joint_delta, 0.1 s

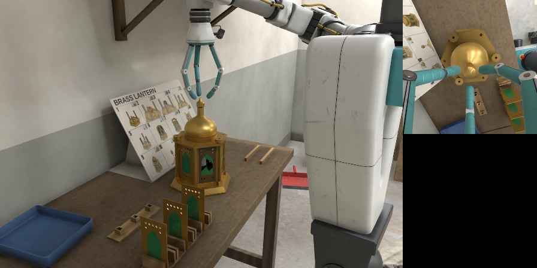R joints 103 56 -78 116 105 -106 -77, 513 -250 297, 0 0 -100, -77 64 0, 35, tips 0 -24 200, 21 12 200, -20 12 200. Torso joints 346. Base. Camera -82 499 511, 59 -74 -33, -79 -62 -1

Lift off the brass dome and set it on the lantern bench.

R489504496507489510500503t500499500i501501500m498501500 B500500500
